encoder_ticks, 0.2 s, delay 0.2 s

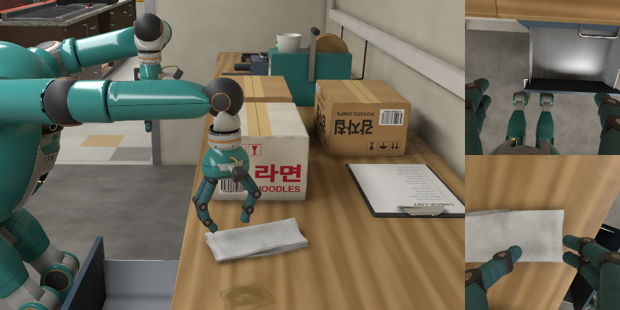R joints 113 68 -83 36 -81 91 -28, 640 -497 926, 4 -2 -100, -93 -36 -3, 51, tips 0 -35 145, 12 33 146, -12 33 146. L joints 126 34 -66 93 -77 101 -1, 436 -51 993, 0 0 -100, 0 -100 0, 126, tips 0 75 145, 12 -74 147, -12 -74 147. Torso joints 386. Camera 650 -1396 1387, 0 94 -35, 100 0 0
3330,2823,1105,2462,1130,3089,1734,51,0,-35,145,12,33,146,-12,33,146,3478,2432,1299,3102,1171,3194,2033,126,0,75,145,12,-74,147,-12,-74,147,386

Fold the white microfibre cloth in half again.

3278,2908,1091,2603,1183,3016,1783,51,0,-35,145,12,34,147,-12,34,147,3477,2433,1299,3102,1171,3194,2033,126,0,75,145,12,-74,147,-12,-74,147,386
